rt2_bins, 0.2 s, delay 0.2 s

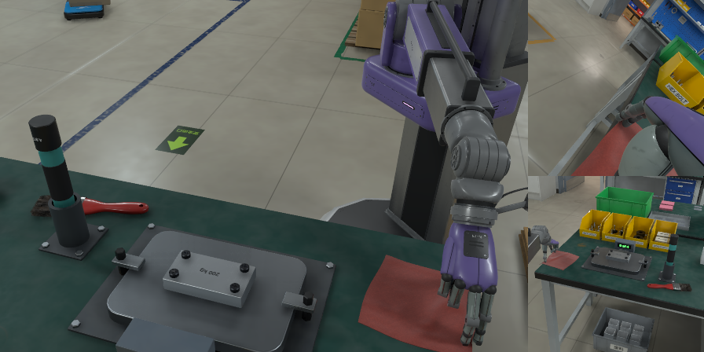R 488 648 814, 0 0 -100, 64 77 0, 93, tips 16 -10 122, 24 103 119, 7 105 123, -9 31 79, -18 32 71. Camera 1022 979 1425, -39 -73 -56, -89 46 1

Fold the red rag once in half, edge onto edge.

0 129 128 130 128 129 127 0 128 128 128 128 128 128 128 128 128 128 128 128 128 128 128
